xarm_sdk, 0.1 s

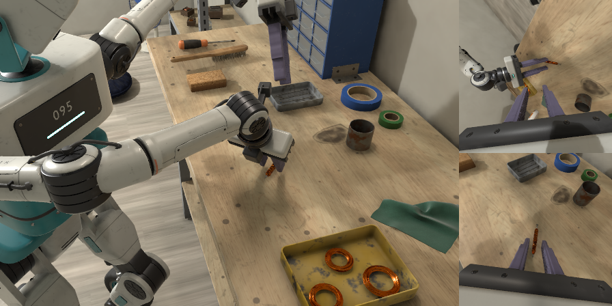R 490 247 30, 0 53 -85, 100 -1 0, 32. L 472 321 211, 40 -55 -73, -4 79 -62, 38. Camera 768 -458 678, -37 68 -63, 88 47 -1
right.set_servo_cartesian([490.2, 246.6, 30.1, -179.9, -31.9, 89.4])
right.set_gripper_position(213)
left.set_servo_cartesian([472.1, 321.2, 210.6, -139.8, 16.9, -163.0])
left.set_gripper_position(254)

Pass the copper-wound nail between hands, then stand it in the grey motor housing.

right.set_servo_cartesian([489.7, 246.7, 20.2, -180.0, -31.8, 89.6])
left.set_servo_cartesian([471.8, 321.2, 210.7, -139.8, 17.0, -163.1])
